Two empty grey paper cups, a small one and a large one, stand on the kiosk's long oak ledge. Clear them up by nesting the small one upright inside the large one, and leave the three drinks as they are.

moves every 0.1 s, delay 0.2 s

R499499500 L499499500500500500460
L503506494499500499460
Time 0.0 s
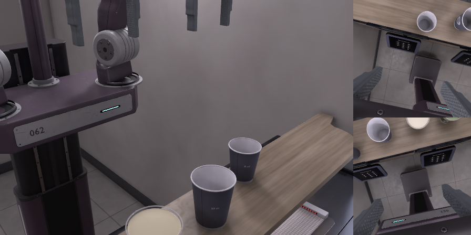C525 R464534407500600500427500432110e406487423 L517536456500600500426500432110e464484486

L509518484497499497460
L513530475495498495460
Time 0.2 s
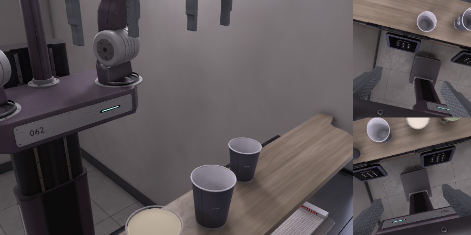C525 R464534407500600500427500432110e406487423 L517536456500600500426500432102e464484486

L515538471493497492460
L515543471491496490472
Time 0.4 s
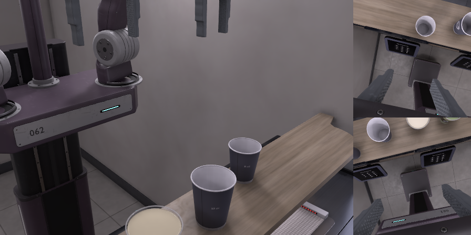C525 R464534407500600500427500432110e406487423 L520541452502600497427500431056e465485486

R498500500 L514545473490496489500
L514545475490496488500
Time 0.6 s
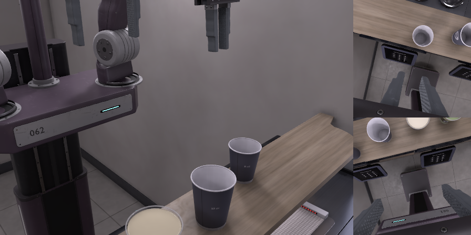C525 R464534407500600500427500432110e406487423 L523550445508599493429501430019e465485485

L514545476489496488500
L514546477489496489500
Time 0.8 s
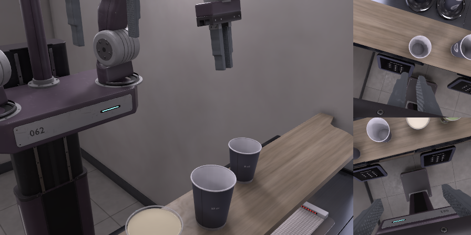C525 R464534407500600500427500432110e406487423 L526558441514598488431501428018e464484485

L514547477490496489500
L514546478492496491500
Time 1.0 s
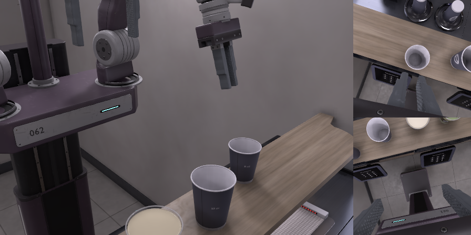C525 R464534407500600500427500432110e406487423 L530570434524595480433501425018e464485484

L514544480493497493500
L513538484495499495500
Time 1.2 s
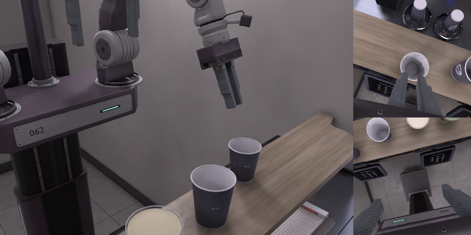C525 R464534407500600500427500432110e406487423 L533581430531592475436501423018e467486482

L510529489
L505517494
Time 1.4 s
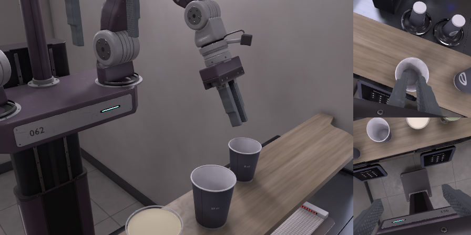C525 R464534407500600500427500432110e406487423 L536590426535589472437500422018e472488477

L501507498
hold
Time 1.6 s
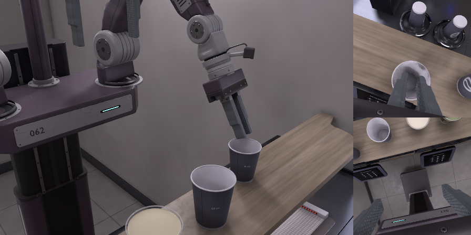C525 R464534407500600500427500432110e406487423 L538596423536589471437500422018e477490473

hold
hold
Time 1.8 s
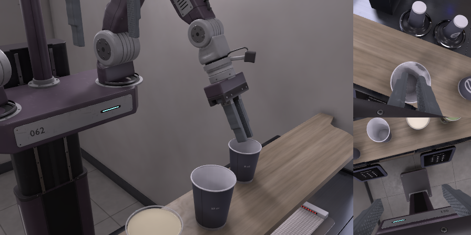C525 R464534407500600500427500432110e406487423 L539597423536588471437500422018e478491472

hold
L499499500
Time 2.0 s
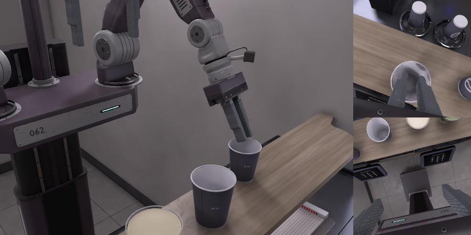C525 R464534407500600500427500432110e406487423 L538597423536588470437500422018e478491472

L499498500
hold
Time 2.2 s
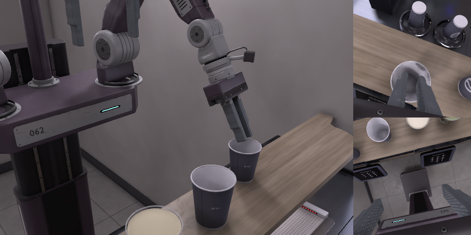C525 R464534407500600500427500432110e406487423 L538597423536588470437500422018e478491472

hold
L498500500
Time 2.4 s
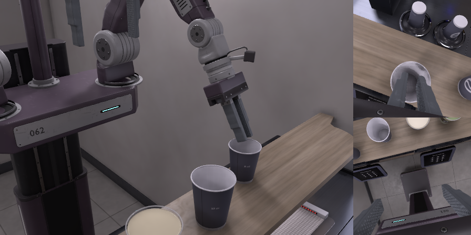C525 R464534407500600500427500432110e406487423 L539596423536588471437500422018e478491472

L499507499
L501514498
L501516498
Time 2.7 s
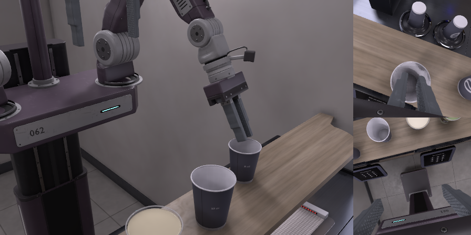C525 R464534407500600500427500432110e406487423 L538596423536588470437500422018e478491472

L500514499
L499508500
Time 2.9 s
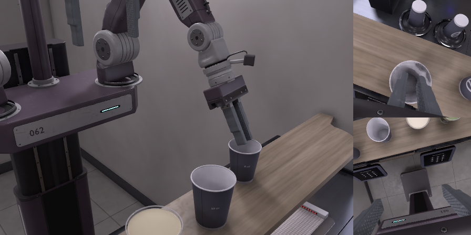C525 R464534407500600500427500432110e406487423 L539599423536588471437500422018e480493470

L498502501
hold
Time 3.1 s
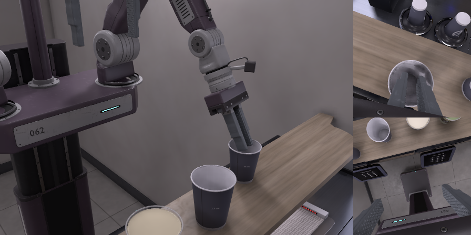C525 R464534407500600500427500432110e406487423 L539602422536588471437500422018e482494469

hold
hold
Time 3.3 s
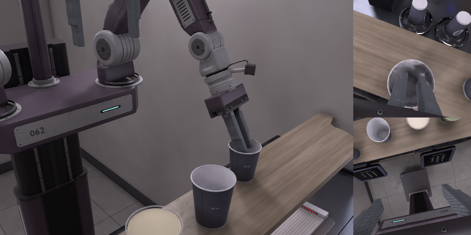C525 R464534407500600500427500432110e406487423 L539604422536588471437500422018e482494468

hold
L499499500500500500527
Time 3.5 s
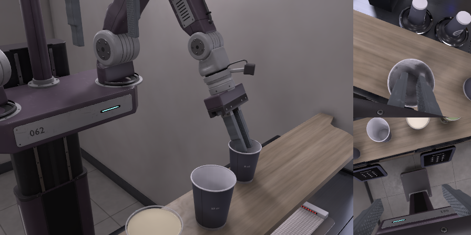C525 R464534407500600500427500432110e406487423 L539604422536588471437500422018e482494469

hold
hold
hold
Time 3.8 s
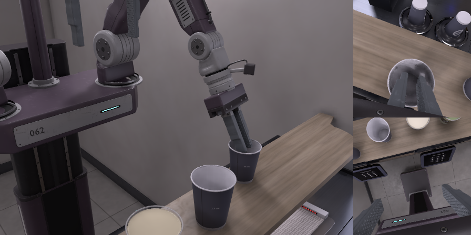C525 R464534407500600500427500432110e406487423 L539604422536588471437500422018e482494469

hold
hold
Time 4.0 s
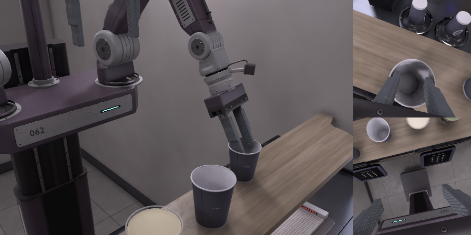C525 R464534407500600500427500432110e406487423 L539604422536588471437500422043e482494469

L499494500
L499486500
L498474500
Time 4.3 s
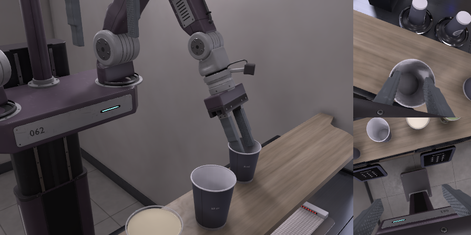C525 R464534407500600500427500432110e406487423 L539603422536588471437500422043e482494469

L497462499
L496454497500501500500
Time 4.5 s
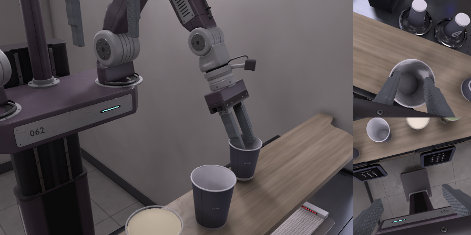C525 R464534407500600500427500432110e406487423 L539600422536588471437500422043e481493470

L494450493500503500500
L492454489500504500500
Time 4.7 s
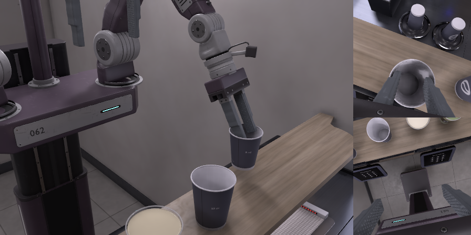C525 R464534407500600500427500432110e406487423 L539591422536588470437500422043e477491473

L491462486500504500500
L492475488
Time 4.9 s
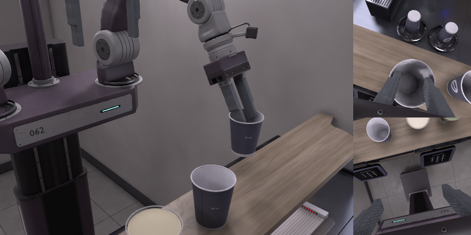C525 R464534407500600500427500432110e406487423 L538580420536588469435500424043e472488476

L496489493
hold
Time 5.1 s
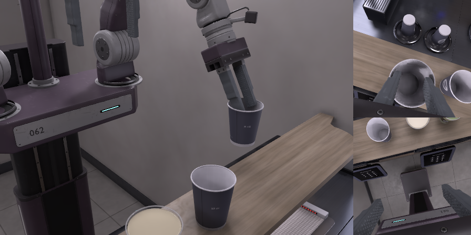C525 R464534407500600500427500432110e406487423 L536573417535588468433500426043e469487478

L499499500
hold
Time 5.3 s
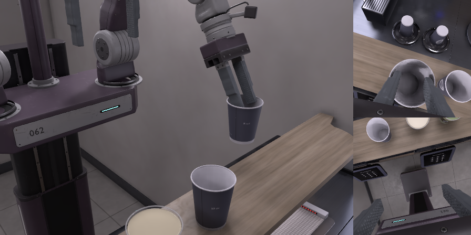C525 R464534407500600500427500432110e406487423 L535572416535588469433500426043e469487478

L496499497500501500500
L489497484500504500500
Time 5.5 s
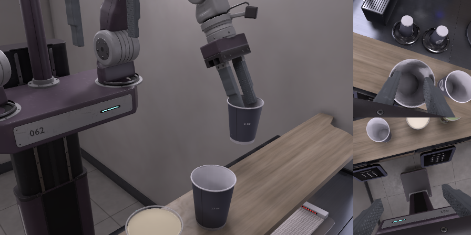C525 R464534407500600500427500432110e406487423 L535572416535588469433500426043e469487478

L480495469500508500500
L473496458499513500500
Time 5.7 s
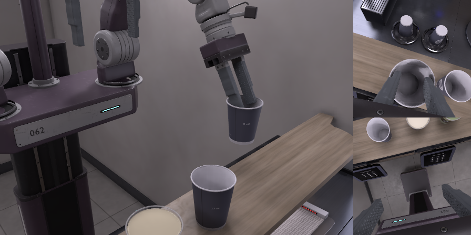C525 R464534407500600500427500432110e406487423 L534572415534588468432500427043e469487478

L470497453499516500500
L469499452499516501500
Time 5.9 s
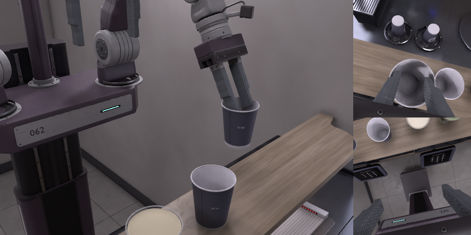C525 R464534407500600500427500432110e406487423 L530571408532588466427500432043e468487476

L471502455499514501500
L477507465499509501500
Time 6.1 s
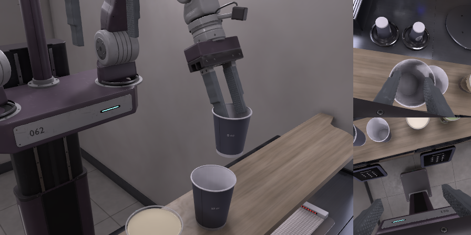C525 R464534407500600500427500432110e406487423 L525571400529588463421500438043e469488472

L484508476499505500500
L491505488
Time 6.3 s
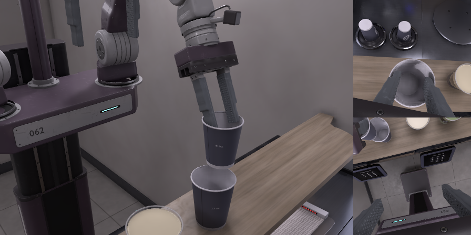C525 R464534407500600500427500432110e406487423 L518572388524589460415499448043e469490468

L496501497
hold
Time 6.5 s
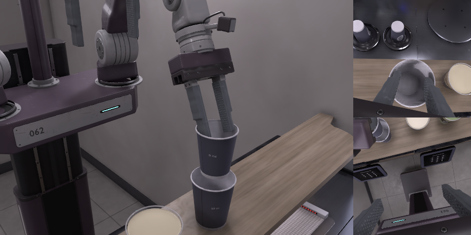C525 R464534407500600500427500432110e406487423 L516573384523589460414499450043e469491464

hold
hold
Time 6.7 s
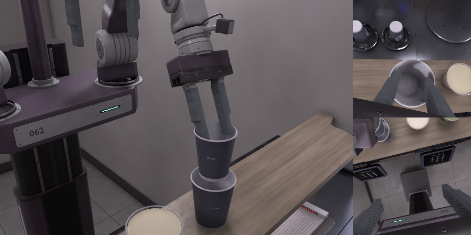C525 R464534407500600500427500432110e406487423 L515574383523588459413499450043e469492464

L499501501
L499509501
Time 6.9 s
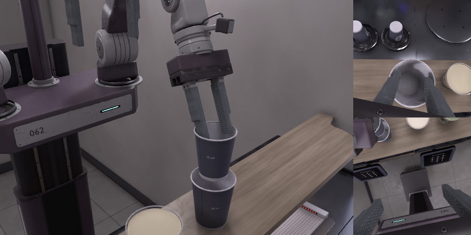C525 R464534407500600500427500432110e406487423 L515574384523588459413499450043e469492464

L499519501
L499528501
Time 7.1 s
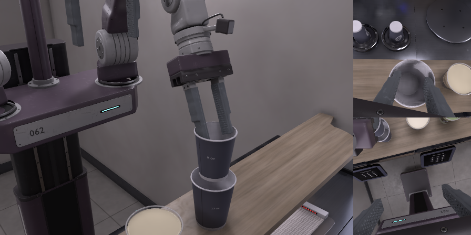C525 R464534407500600500427500432110e406487423 L515574384523588459413499450043e469492464

L499533501
L499535501
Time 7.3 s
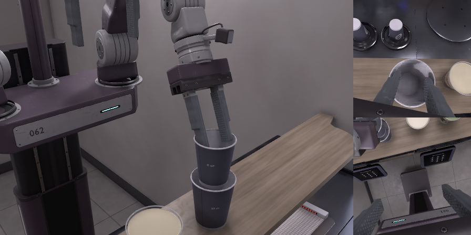C525 R464534407500600500427500432110e406487423 L515578384523588459413499450043e470492463

L499534501
L499530501
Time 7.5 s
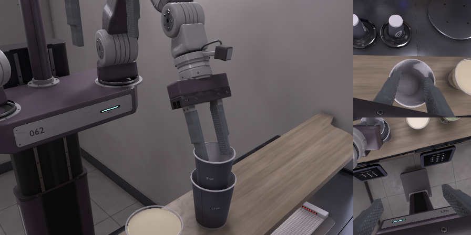C525 R464534407500600500427500432110e406487423 L515587384523588459413499450043e471494460

L499525501
L498518501
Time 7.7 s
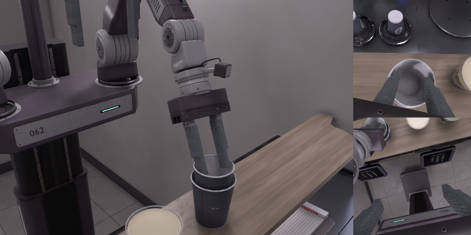C525 R464534407500600500427500432110e406487423 L515593384523588459413499450043e473496457

L498512501
L498506501
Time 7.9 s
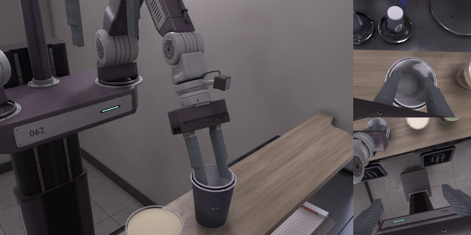C525 R464534407500600500427500432110e406487423 L515600384523588459413499450043e475498455

L499501501
hold
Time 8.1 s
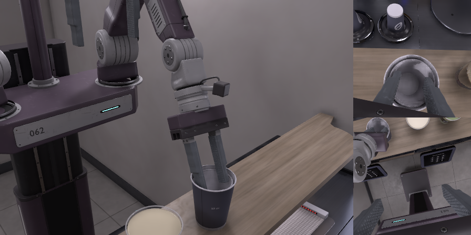C525 R464534407500600500427500432110e406487423 L515602384523588459413499450043e475499454

hold
hold
hold
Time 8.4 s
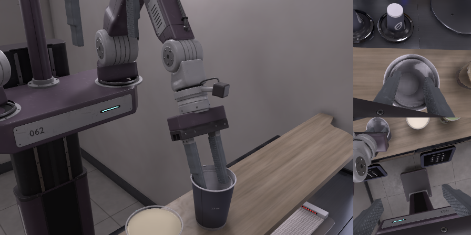C525 R464534407500600500427500432110e406487423 L515602384523588459413499450043e475500453

L499499501500500500490
L499499501500500500490
L499499501500500500490
L499499501500500500485
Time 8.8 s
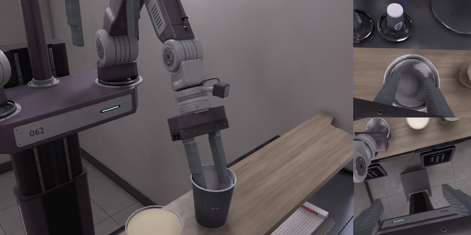C525 R464534407500600500427500432110e406487423 L515602384523588459413499450043e475500453

hold
hold
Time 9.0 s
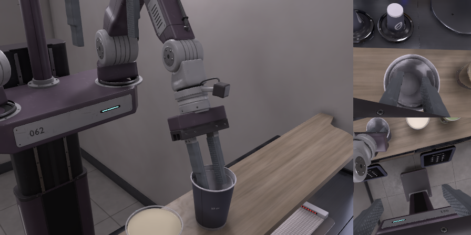C525 R464534407500600500427500432110e406487423 L515602384522588459413499450033e475500453

L499494501
L498486501
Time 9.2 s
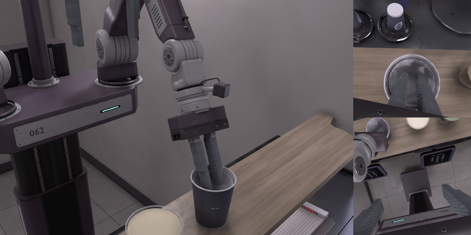C525 R464534407500600500427500432110e406487423 L515602384522588459413499450018e475500453

L497477503
L496468506
